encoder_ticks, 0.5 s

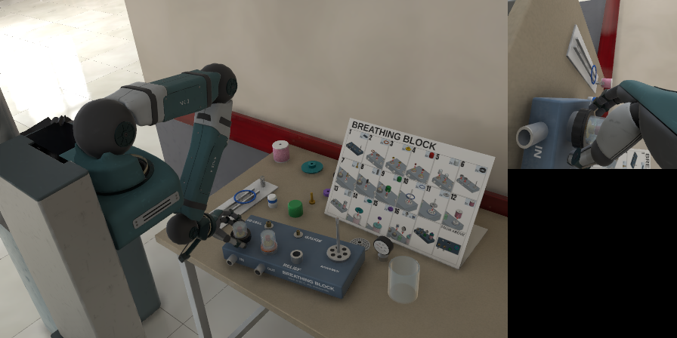R joints -8 93 130 -101 -56, 367 25 77, 57 -42 -71, 65 76 7, 70, tips 15 4 124, 21 89 126, 4 89 126. Torso joints 905. Base. Camera -354 -816 996, 58 61 -54, 66 -74 -12
1954,3104,3524,900,1413,70,15,4,124,21,89,126,4,89,126,905,0,0,2048

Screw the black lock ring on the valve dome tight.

1953,3100,3525,907,1418,51,16,15,124,21,80,126,4,80,126,905,0,0,2048
